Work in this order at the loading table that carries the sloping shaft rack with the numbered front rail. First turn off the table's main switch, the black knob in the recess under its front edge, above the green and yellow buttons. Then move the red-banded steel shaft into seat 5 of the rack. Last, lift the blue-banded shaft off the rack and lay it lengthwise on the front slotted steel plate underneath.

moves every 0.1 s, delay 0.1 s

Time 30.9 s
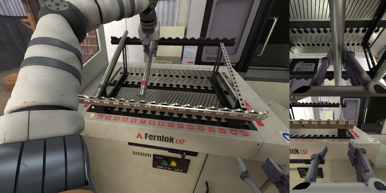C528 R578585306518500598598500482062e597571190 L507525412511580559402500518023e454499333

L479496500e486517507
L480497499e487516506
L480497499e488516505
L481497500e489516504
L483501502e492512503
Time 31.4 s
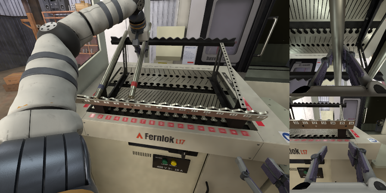C528 R578585306518500598598500482062e598571190 L497525414511580559402500518023e446509337

L489504503e495511503
L494505503
L499504501
L501501500
L502498499e503504503
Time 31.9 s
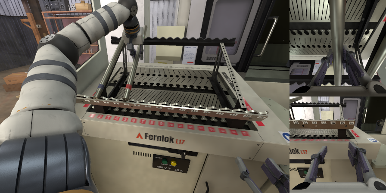C528 R578585306518500598598500482062e597571190 L491530416510580559402500517023e443514338

L501497498e502506503
L500495498e501503501
Le500499499
hold
hold
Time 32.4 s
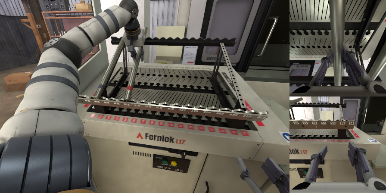C528 R578585306518500598598500482062e598571190 L492531417510580559401500517023e444516340

hold
hold
hold
L500493497
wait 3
L500494497
L500495497
L500496497499500500500
L500498498
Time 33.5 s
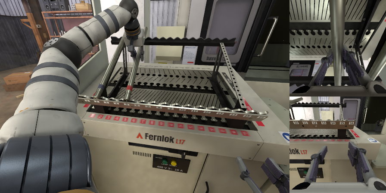C528 R578585306518500598598500482062e598571190 L492531417510580559402500517023e444516340

L500498498499501500500e503504503
L501498498499501500500
L501498498
L500498499500500501500
L500497498500500501500
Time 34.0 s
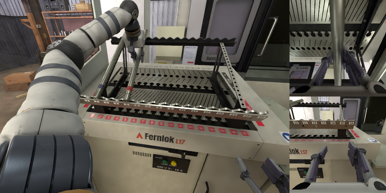C528 R578585306518500598598500482062e597571190 L492533417511582556402501518023e446517341

L500496498
hold
hold
L500500499500500500521
hold
hold
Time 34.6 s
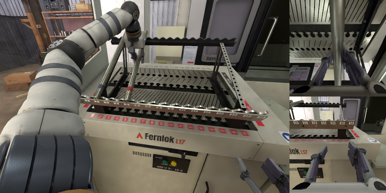C528 R578585306518500598598500482062e598571190 L492534418510582556402500517023e446517341

hold
hold
hold
hold
hold
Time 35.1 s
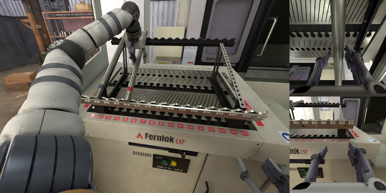C528 R578585306518500598598500482062e597572191 L493534418510582556402500517044e446517341

hold
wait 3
L499500501
hold
hold
hold
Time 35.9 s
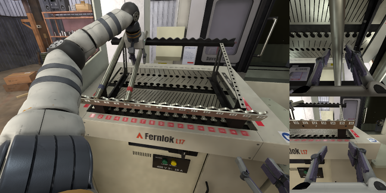C528 R578585306518500598598500482062e597571191 L492534418510582556402500517044e446517341

L499497499
L499494497
L499488493e500500500
L498483490
L497478487
L495475486
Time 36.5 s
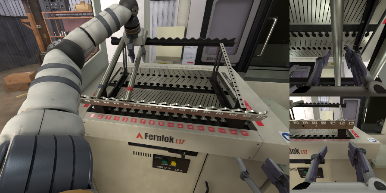C528 R578585306518500598598500482062e597571190 L491530415510582556402500517044e446517341

L489477487499499502500
L483482490498498504500e501495498
L477488495498497506500e501497499
L473494499497496507500e501495498
L471499503497496507500
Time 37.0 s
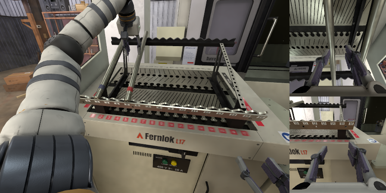C528 R578585307518500598598500482062e598571191 L486521411506583555401497516044e446514340

L470500504497495508500
L470499505498495507500
L470501505498495508500
L470502506498496508500
L471503507498496507500
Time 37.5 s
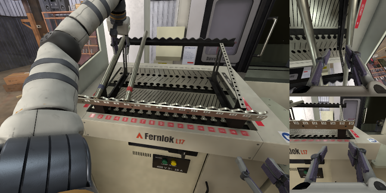C528 R578585306518500598598500482062e598571191 L470521413491586551402484508044e446512339

L476505508498497506500
L482508508499497504500
L490509507
L495508505500499501500
hold
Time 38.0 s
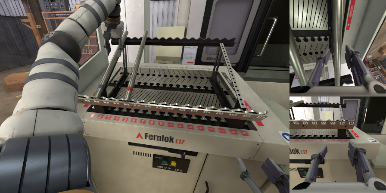C528 R578585306518500598598500482062e597571190 L461524416483586548403478505044e446512339

hold
hold
L500500500
hold
hold
hold
L501501500
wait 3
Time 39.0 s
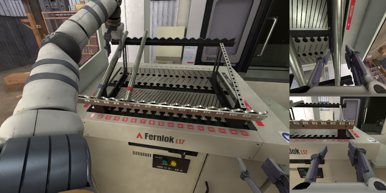C528 R578584306518500598598500482062e597571191 L461525417482586548403477505044e445513339

L499502501
L499506503500500500497
L498510505
L498512507500500500495
L497513507
L498513507
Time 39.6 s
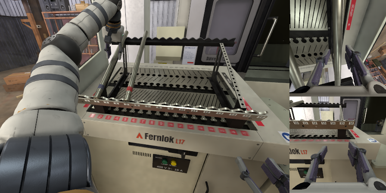C528 R578584306518500598598500482062e597571191 L460528418482586548403477505042e445515340

L498511505
L499508504
L499505502
hold
hold
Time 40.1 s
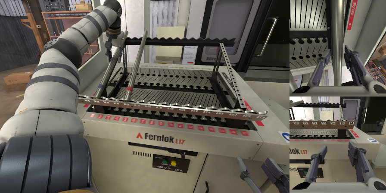C528 R578584306518500598598500482062e598571191 L460533421482586548403477505039e444517340

L500500500500500500460
hold
hold
hold
hold
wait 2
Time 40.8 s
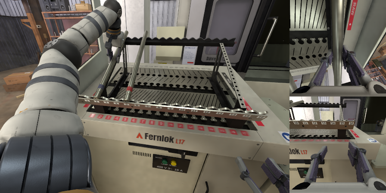C528 R578584306518500598598500482062e598571191 L460533421482586548403477505024e444517340

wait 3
L501497499
L501493498
L500488495500500499500
L500481492
L500475489501501498500
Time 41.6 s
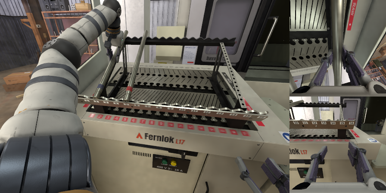C528 R578584306518500598598500482062e597571190 L459532420483587547403478505024e444517339

L502473489
L503470489501501499500
L503473491
L503478491
L502486493
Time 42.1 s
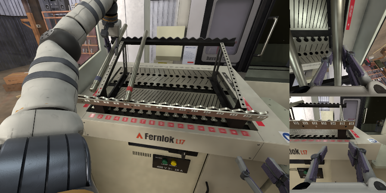C528 R578584306518500598598500482062e598571190 L460522416486587547402480507024e446511338

L502490496
Le501500500
hold
L501494497
hold
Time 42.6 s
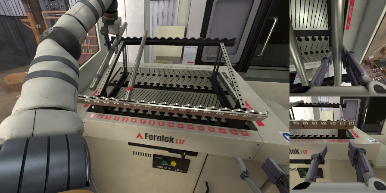C528 R578584306518500598598500482062e598571190 L460521415485587547402480506024e447510338

hold
hold
L501493496502500500500
hold
L501493496
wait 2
L503494496
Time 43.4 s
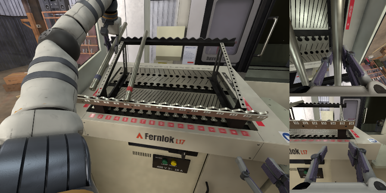C528 R578584306518500598598500482062e598571190 L460521415485587548402480506024e446511338

L505494494501501499500
L510494491500501498500
L514494488500501497500
L521494485500501497500
L526494482500502496500
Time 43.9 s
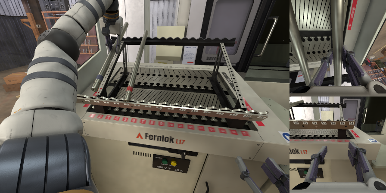C528 R578584306518500598598500482062e598571190 L463521413488587547402482507024e445511338

L531493478500502495500e501504502
L536493475499503494500e504499502
L538493474499502494500
L539495474498502494500
L538495475498502494500
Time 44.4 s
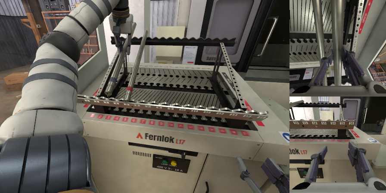C528 R578585306518500598598500482062e598571190 L478521404496589546401491509024e445512338

L538497477498502494500
L539498478498501495500
L540498479498501495500
L542497480497500495500
L542497481497500495500
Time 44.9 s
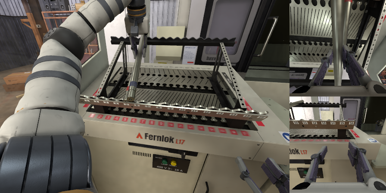C528 R578584306518500598598500482062e598571190 L497522394504590543400500509024e449510338

L542499481496499495500e524490501
L541500481496498496500e525493501
L541503482495496495500
L542506483494495495500
L539509486493493494500
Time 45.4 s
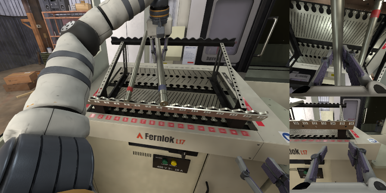C528 R578585306518500598598500482062e598571190 L515525387508593537400507505024e460507339

L534511488492491494500
L526513492491488494500
L518515496491487495500
L510515500492486495500
L505515502493486495500
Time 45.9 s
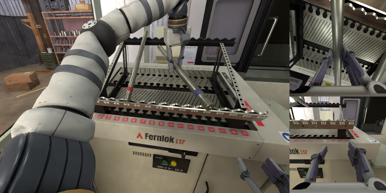C528 R578585306518500598598500482062e597571190 L533534382512597523402516485024e471507339

L501513504493485494500
L498511505493485495500
L496510507494484495500
L495509507496484496500
L495507508498484496500e496507504
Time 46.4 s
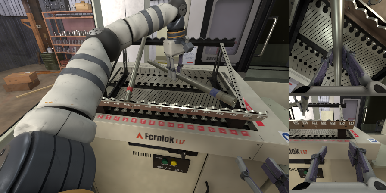C528 R578585306518500598598500482062e597571190 L534543384515598514412520458024e472511341

L495506509499484497500
L495504509499484497500
L494504508500484498500
L493503507500484499500
L493504506501484500500
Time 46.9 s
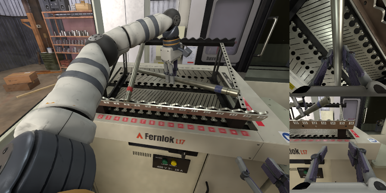C528 R578585306518500598598500482062e597571190 L532549389516598515427522435024e470514343

L494505503500483500500
L495507500500483501500
L495509497499484502500
L495511494498485502500
L495513491498485502500e497509503
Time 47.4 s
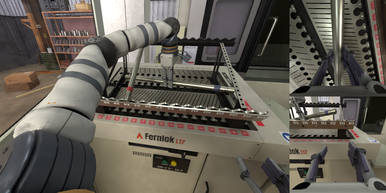C528 R578585306518500598598500482062e597571190 L529556391510598519453521415024e469515343

L495515489497485501500e497509504
L496514489497487501500e498507503
L497513489496489501500e499503501
L498509490497491501500e498502500
L498506491498493501500e499500500
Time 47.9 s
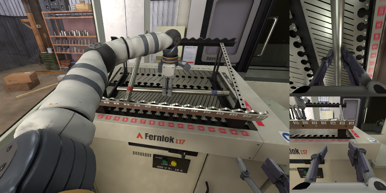C528 R578585306518500598598500482062e597571190 L528566387504599515475516404024e467519345

L498502493499496501500e499500500
L498498495499498501500e500500500
Le501499500
hold
hold
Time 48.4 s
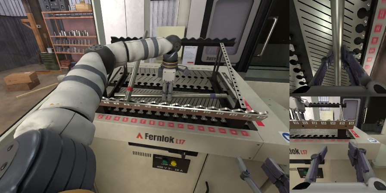C528 R578585306518500598598500482062e597571190 L527570385502599512483512402024e466521345

hold
hold
hold
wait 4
L500493498500499501500
L500494496
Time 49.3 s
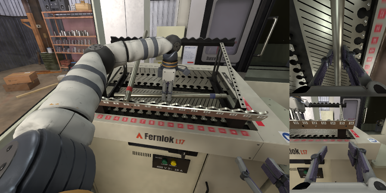C528 R578584306518500598598500482062e597571190 L526570385502599512483512402024e466520345

L500496494
L499497492501501502500
L498497492
L498497490501501503500
L499497490
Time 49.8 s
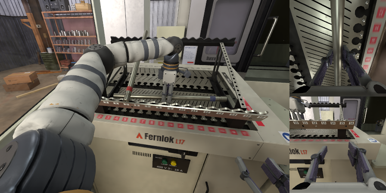C528 R578584306518500598598500482062e597571190 L526571382499599513483513402024e466520345

L500498489500500502500
L500498490500500502500
L499499490500500503500
L499499490501500503500
L499501492
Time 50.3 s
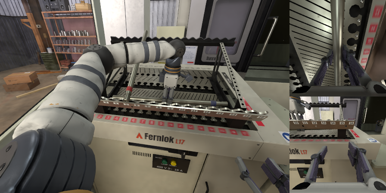C528 R578585306518500598598500482062e597571190 L526573378496599513483512402024e466520345

L500503494
L499503496500501501500
L499502497
L500500498
L500499499
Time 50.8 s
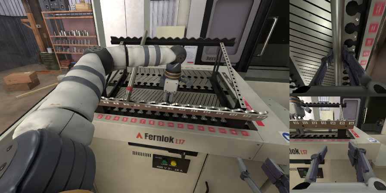C528 R578584306518500598598500482062e597571190 L526578376494599513482512402024e465521345

L500497499
L500498498
hold
hold
L500496498499500501507
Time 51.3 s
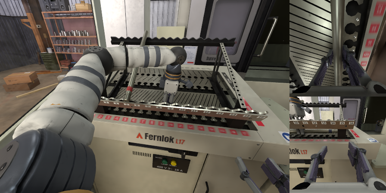C528 R578585306518500598598500482062e598571190 L526578377495599515482514403024e465522346

hold
L500495498
hold
hold
L500501500500500500500
hold
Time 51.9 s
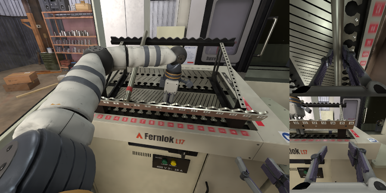C528 R578585306518500598598500482062e597571190 L526578376494599514482513402024e465521346

L500497500
hold
hold
hold
hold
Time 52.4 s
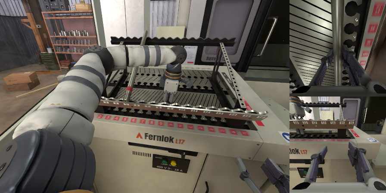C528 R577585306518500598598500482062e597571190 L526578376494599513482512402024e465521346

hold
L500503500500500500515
L500503500500500500503
hold
hold
hold
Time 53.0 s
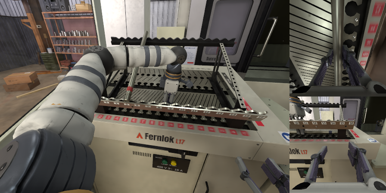C528 R578585306518500598598500482062e598571191 L526578377494599514482513402024e466521346

hold
hold
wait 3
L499501500499500500500
L499501499498500500500
L499501499496500499500
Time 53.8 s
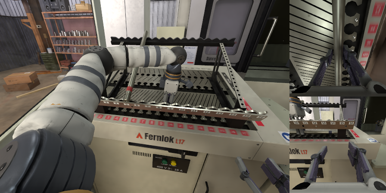C528 R578585306518500598598500482062e597571191 L526578376495599513482512402028e465521346

L499501497495500499500
L499501496494500499500
L499501495494500500500
L499501496494500500500
L499501496494500500500
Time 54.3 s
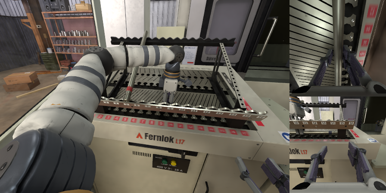C528 R578584306518500598598500482062e597571191 L526578375496600506483505402028e465522346

L499501496494500500500
L499501496494499500500
L499500496495500499500
L500500495495500499500
L500500495495500499500
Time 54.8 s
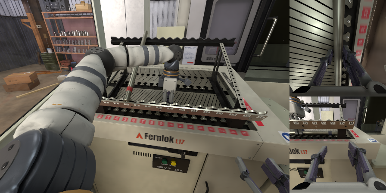C528 R578585306518500598598500482062e597571191 L525578373497600497483496402028e466522346

L500500496495499500500
L499500498496500500500
L499500499497500500500
hold
L500500499499500500500
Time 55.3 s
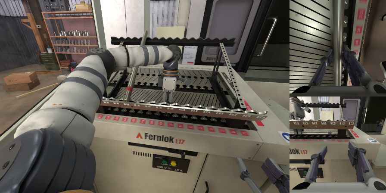C528 R578584306518500598598500482062e597571190 L525578372498599490483490402027e466523346

hold
L500500500
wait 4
L500501501
hold
hold
hold
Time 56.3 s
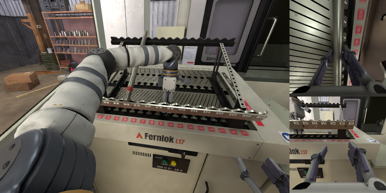C528 R578584306518500598598500482062e597571191 L525578372498599490483489402027e467523346

L500501501500500500504
hold
hold
hold
hold
hold
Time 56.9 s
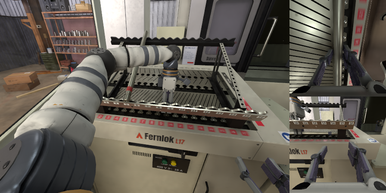C528 R578584306518500598598500482062e597571191 L525578372498599490483489402031e467523346

L500500500
L499499500
hold
L499498500
hold
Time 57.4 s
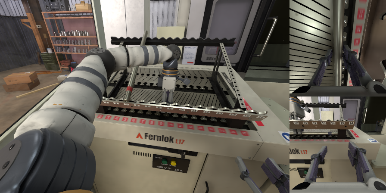C528 R578584306518500598598500482062e597571190 L525578372498599490483489402031e466523346

hold
hold
L500498500
L500496500
L500493500
L501491500
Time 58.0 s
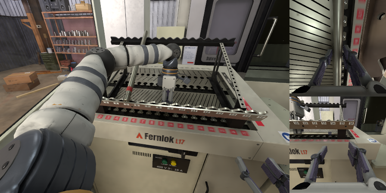C528 R578584306518500598598500482062e597571190 L525577372498599490483489402031e466522346

L501488501
L501486501
L501487501
L501488502
L501485503
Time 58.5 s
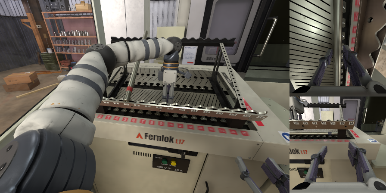C528 R578584306518500598598500482062e597571191 L525571372498599490483489402031e467520346

L502479505
L502472506
L502469507
L502468506
L502468502501501500504e514480491
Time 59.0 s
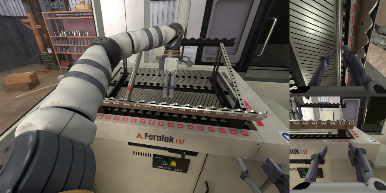C528 R578584306518500598598500482062e597571191 L526558375498599489483489402031e472515344

L503470493502503500500e505475487
L503472484503505499520
L502477477504506499500
L500481474504507498515
L499485472504508498500
